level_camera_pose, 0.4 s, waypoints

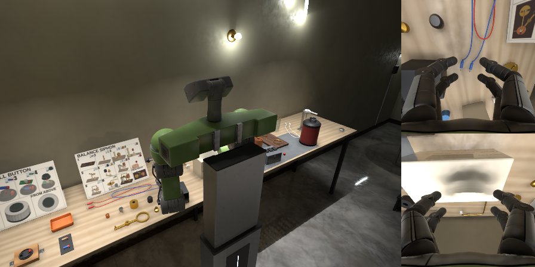R 44 871 1513, -14 97 22, -84 0 -54, 96, tips 18 -57 147, 18 54 147, -18 54 147, -18 -54 147. L -270 943 1300, -12 99 10, -40 -14 91, 40, tips 18 28 147, 18 -28 146, -18 -28 146, -18 28 146. Base. Camera 1085, 0 45 89, 100 1 0
R511718628486597522416500446096t500500500i500500500m500500500r500500500 L432736575488599510460486591040t500500500i500500500m500500500r500500500 B500500500

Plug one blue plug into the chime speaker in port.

R511718628486597522416500446066t500512500i500480488m500480488r500520488 L441753578490600497468500595040t500499500i500500501m500500501r500500501
